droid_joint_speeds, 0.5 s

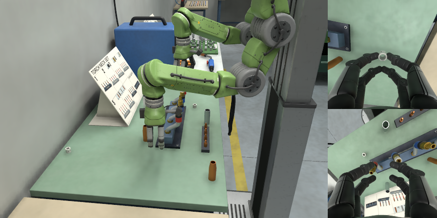R joints -20 -50 67 95 116 151 72, 310 -116 205, -3 -3 -100, 42 91 -4, 33, tips 18 -25 146, 18 25 146, -18 25 146, -18 -24 146. L joints 17 -21 31 94 132 132 33, 378 290 109, 0 0 -100, -15 99 0, 13, tips 18 15 146, 18 -14 146, -18 -7 145, -18 4 146. Torso joints 848. Base. Camera 230 1089 652, 13 -88 -45, -99 -13 -3

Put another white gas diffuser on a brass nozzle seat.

[0.10, -0.08, -0.17, 0.27, -0.05, -0.05, 0.59, 0.73, 0.000, 0.000, 0.000, 0.000, 0.000, 0.000, 0.000, 0.000, 0.000, 0.000, 0.000, 0.000, -0.45, -0.20, 0.49, -0.04, -0.38, 0.52, -0.11, 1.00, 0.000, 0.000, 0.000, 0.000, 0.000, 0.000, 0.000, 0.000, 0.000, 0.000, 0.000, 0.000, 0.000, 0.000, 0.000, 0.000]
